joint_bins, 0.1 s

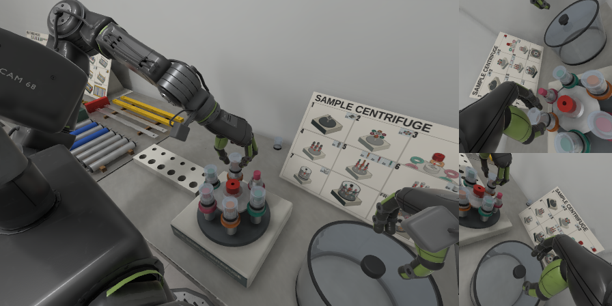R joints 121 91 -82 114 112 -89 -5, 341 -369 243, 0 0 -100, 81 58 0, 49, tips 15 15 124, 23 79 126, 6 79 125, -10 40 66, -21 39 60. L joints 137 22 -109 119 96 -48 45, 375 -36 198, 13 10 -99, -60 80 0, 23, tips 15 -26 124, 24 -61 125, 7 -66 125, -10 -43 55, -22 -42 50. Torso joints 331. Base. Camera 67 -307 550, 57 54 -62, 67 -74 -3

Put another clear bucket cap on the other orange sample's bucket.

128 128 128 128 128 128 128 130 128 128 128 128 128 128 128 128 128 128 128 128 128 128 128 128 128 128 128 128 128 128 20 128 128 128 128 128 128 128 128 128 128 128 128 128 128 128 128 128 128 128
